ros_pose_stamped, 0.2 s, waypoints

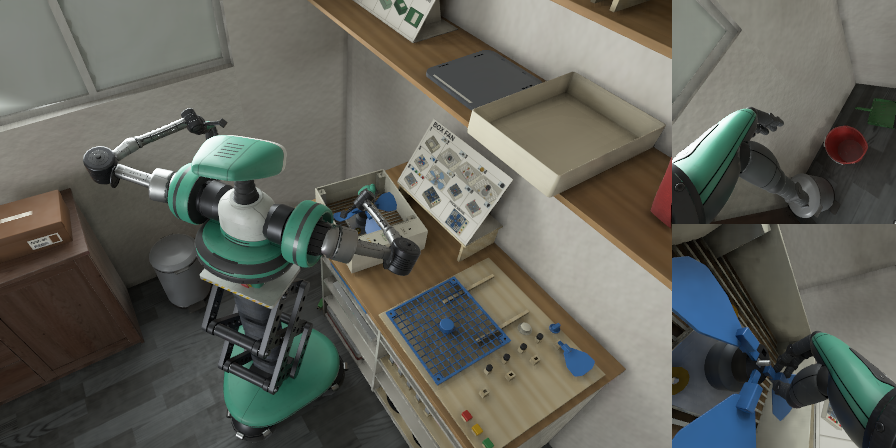R 541 -217 874, 43 -34 -84, 70 71 7, 8, tips 15 35 124, 25 58 125, 6 59 124, -10 43 56, -22 41 51. L 365 405 1096, 0 0 -100, -91 -42 0, 96, tips 15 12 123, 21 -106 124, 4 -106 125, -13 -107 122, -28 -104 102. Base. Camera -753 -675 2271, 60 29 -74, 43 -90 -1
right_pose: {position: {x: 0.5411, y: -0.2170, z: 0.8745}, orientation: {x: 0.373, y: 0.883, z: -0.079, w: 0.275}}
right_gripper: {position: 0.0083}
right_thumb: {thumb_x: 0.0151, thumb_y: 0.0351, thumb_z: 0.1238}
right_index: {index_x: 0.0246, index_y: 0.0581, index_z: 0.1253}
right_middle: {middle_x: 0.0058, middle_y: 0.0587, middle_z: 0.1239}
right_ring: {ring_x: -0.0100, ring_y: 0.0432, ring_z: 0.0558}
right_little: {little_x: -0.0218, little_y: 0.0414, little_z: 0.0507}
left_pose: {position: {x: 0.3654, y: 0.4049, z: 1.0956}, orientation: {x: -0.844, y: 0.536, z: 0.000, w: 0.001}}
left_gripper: {position: 0.0960}
left_thumb: {thumb_x: 0.0151, thumb_y: 0.0120, thumb_z: 0.1231}
left_index: {index_x: 0.0211, index_y: -0.1057, index_z: 0.1242}
left_middle: {middle_x: 0.0040, middle_y: -0.1062, middle_z: 0.1253}
left_ring: {ring_x: -0.0125, ring_y: -0.1069, ring_z: 0.1215}
left_little: {little_x: -0.0281, little_y: -0.1044, little_z: 0.1022}
base: {forward: 0.0000, left: 0.0000, turn_left: 0.000}

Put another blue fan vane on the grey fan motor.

right_pose: {position: {x: 0.5413, y: -0.2170, z: 0.8702}, orientation: {x: 0.373, y: 0.882, z: -0.079, w: 0.275}}
right_gripper: {position: 0.0000}
right_thumb: {thumb_x: 0.0178, thumb_y: 0.0563, thumb_z: 0.1157}
right_index: {index_x: 0.0217, index_y: 0.0455, index_z: 0.1204}
right_middle: {middle_x: 0.0052, middle_y: 0.0485, middle_z: 0.1188}
right_ring: {ring_x: -0.0102, ring_y: 0.0435, ring_z: 0.0555}
right_little: {little_x: -0.0213, little_y: 0.0414, little_z: 0.0507}
left_pose: {position: {x: 0.3653, y: 0.4048, z: 1.0956}, orientation: {x: -0.844, y: 0.536, z: 0.000, w: 0.002}}
base: {forward: 0.0001, left: 0.0001, turn_left: 0.000}
